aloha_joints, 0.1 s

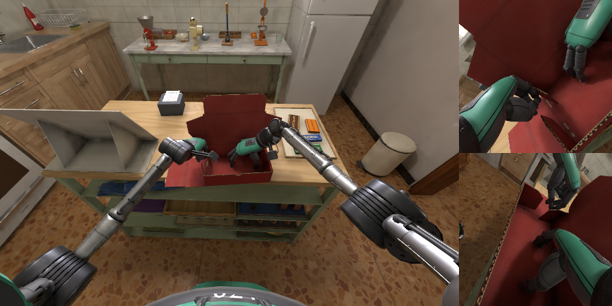R joints 50 13 -47 52 74 -66 -65, 548 -38 836, 0 1 -100, 14 99 1, 79, tips 15 -2 124, 24 94 126, 7 92 124, -10 41 65, -21 39 59. L joints 20 22 -29 98 11 -61 24, 541 129 874, 14 -2 -99, -98 16 -14, 0, tips 17 -57 117, 22 -61 124, 5 -40 118, -10 -43 56, -22 -42 51. Torso joints 338. Base. Head 2 45. Camera 95 3 1395, 68 3 -73, 4 -100 0
[0.348, 0.385, -0.506, 1.716, 0.184, -1.068, 0.424, 0.00, 0.017, -0.057, 0.117, 0.022, -0.061, 0.124, 0.005, -0.040, 0.118, -0.010, -0.043, 0.056, -0.022, -0.042, 0.051, 0.873, 0.228, -0.819, 0.912, 1.294, -1.157, -1.139, 0.83, 0.015, -0.002, 0.124, 0.024, 0.094, 0.126, 0.007, 0.092, 0.124, -0.010, 0.041, 0.065, -0.021, 0.039, 0.059, 0.338, 0.000, 0.000, 0.000, 0.038, 0.784]

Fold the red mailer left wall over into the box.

[0.335, 0.474, -0.464, 1.762, 0.320, -1.061, 0.339, 0.00, 0.020, -0.075, 0.104, 0.021, -0.046, 0.118, 0.004, -0.034, 0.115, -0.010, -0.042, 0.056, -0.021, -0.041, 0.051, 0.874, 0.209, -0.831, 0.861, 1.283, -1.146, -1.158, 0.81, 0.015, 0.001, 0.125, 0.024, 0.093, 0.126, 0.006, 0.093, 0.125, -0.010, 0.041, 0.065, -0.021, 0.039, 0.059, 0.338, 0.000, 0.000, 0.000, 0.035, 0.784]
